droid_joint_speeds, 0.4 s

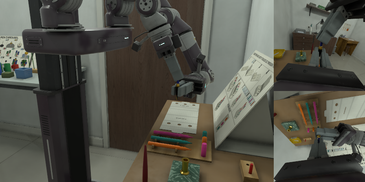R joints -12 8 47 112 2 -12 0, 415 -115 1021, 42 8 -91, -17 99 1, 5. L joints -12 68 63 17 -91 -90 -148, 416 -113 972, -23 -97 -1, -97 23 1, 11. Torso joints 837. Camera 560 -763 1170, -38 88 -29, 92 40 0

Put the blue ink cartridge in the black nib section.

[0.00, 0.01, 0.01, -0.01, 0.00, -0.01, 0.00, 1.00, 0.00, 0.00, 0.00, 0.00, 0.00, 0.00, 0.00, 1.00, 0.000]
